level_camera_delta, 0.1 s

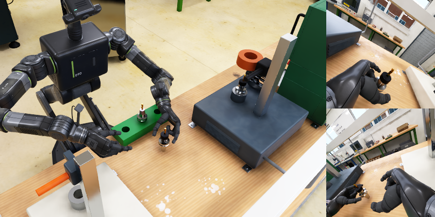R -101 822 699, 75 43 50, 55 0 -83, 46, tips 15 5 124, 15 88 126, 6 43 74, -10 40 66, -21 39 60. L 55 884 780, -37 40 -84, -92 -2 39, 47, tips 15 -4 124, 15 -90 126, 6 -43 74, -10 -41 66, -21 -39 59. Camera 962, 4 68 73, 100 -6 0

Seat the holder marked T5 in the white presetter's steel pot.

R506503502500500500501t500500500i500500500m500500500r500500500l500500500 L502496506500500500499t500500500i500500500m500500500l500500501
